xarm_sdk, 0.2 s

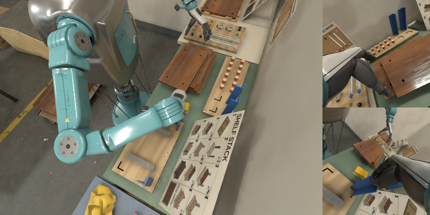R 389 -294 206, 2 2 -100, 27 96 3, 0, tips 15 39 124, 21 54 125, 4 54 126. L 452 183 160, -7 -23 -97, -95 32 -1, 96, tips 15 12 123, 21 -106 124, 4 -106 125. Base. Camera 404 -595 808, -12 44 -89, 99 14 -6
right.set_servo_cartesian([388.8, -294.0, 205.7, 178.4, 0.7, 164.6])
right.set_gripper_position(4)
right.move_thumb(15.0, 38.5, 124.4)
right.move_index(20.9, 54.2, 125.3)
right.move_middle(3.7, 53.7, 125.5)
left.set_servo_cartesian([452.3, 183.1, 160.2, -179.7, -14.2, -108.6])
left.set_gripper_position(850)
left.move_thumb(14.9, 12.2, 122.8)
left.move_index(21.0, -106.1, 124.1)
left.move_middle(4.2, -106.0, 125.0)
base.move(0.0, 0.0, 0.0)

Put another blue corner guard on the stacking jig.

right.set_servo_cartesian([389.3, -295.2, 204.7, 179.5, 1.1, 164.6])
right.set_gripper_position(0)
right.move_thumb(15.2, 48.6, 121.2)
right.move_index(20.1, 47.4, 122.5)
right.move_middle(4.1, 49.2, 123.5)
left.set_servo_cartesian([452.3, 183.0, 160.3, -179.7, -14.2, -108.6])
left.move_thumb(15.0, 13.0, 122.7)
left.move_index(20.9, -105.4, 124.0)
left.move_middle(4.2, -106.2, 125.0)
